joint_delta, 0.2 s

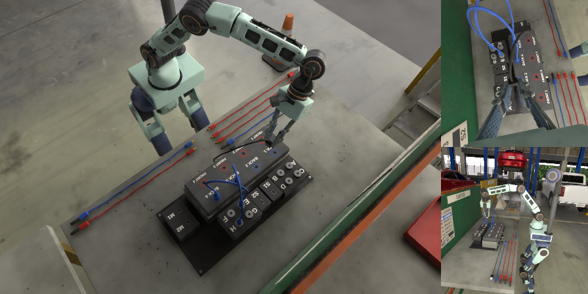R joints -9 36 16 67 -32 87 113, 592 76 329, 3 -40 -92, -100 -7 0, 21. Torso joints 381. Base. Camera 881 -370 1161, -39 31 -87, 63 78 -1

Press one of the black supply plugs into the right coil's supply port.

R485551477460469501512489 B500500500
